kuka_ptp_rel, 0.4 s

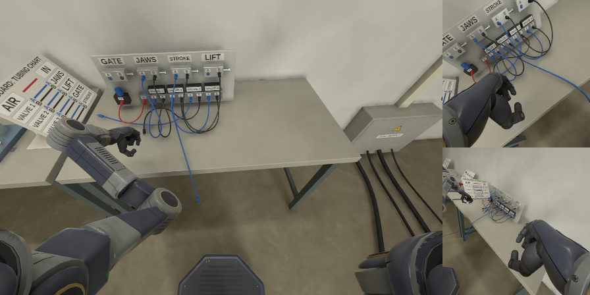R joints 85 85 -43 62 119 -109 -33, 380 -474 1271, 1 45 -90, 82 51 26, 10, tips 17 29 106, 18 64 108, 6 44 74, -10 40 66, -21 39 59. L joints -8 40 54 94 3 -101 -44, 511 323 983, -2 -19 -98, -100 10 0, 9, tips 18 -30 106, 18 -64 108, 6 -44 74, -10 -40 66, -21 -39 60. Torso joints 658. Base. Head 0 52. Camera 108 -1 1513, 61 0 -79, 0 -100 0

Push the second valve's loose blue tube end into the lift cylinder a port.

R: PTP_REL {A1 0.07, A2 -0.01, A3 0.04, A4 0.10, A5 0.04, A6 -0.02, A7 0.05}
R: GRIP(9.4)
L: PTP_REL {A1 -0.96, A2 -1.35, A3 -0.21, A4 0.05, A5 1.87, A6 -0.48, A7 -2.01}
L: GRIP(9.1)
